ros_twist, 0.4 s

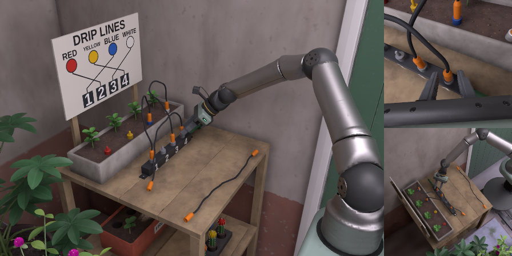R 692 -232 67, 63 36 -69, 50 -87 0, 34. Base. Camera 41 819 790, 44 -75 -50, -86 -51 1

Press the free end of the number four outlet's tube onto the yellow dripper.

twist: {linear: {x: -0.044, y: -0.008, z: 0.051}, angular: {x: 0.00, y: 0.00, z: -0.04}}
gripper: {position: 0.034}
cmd_vel: {linear: {x: 0.000, y: 0.000}, angular: {z: 0.000}}
